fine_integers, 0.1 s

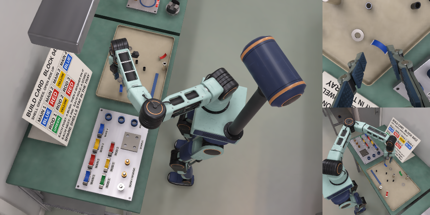R 486 -39 101, -1 0 -100, -85 52 1, 45. Base. Camera 256 789 1641, 0 -43 -90, -97 -21 10
48598,-3857,10130,15293,-27376,-118,4492,0,0,0

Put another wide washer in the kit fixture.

49758,-7506,9830,15461,-27356,0,4492,0,-11,0
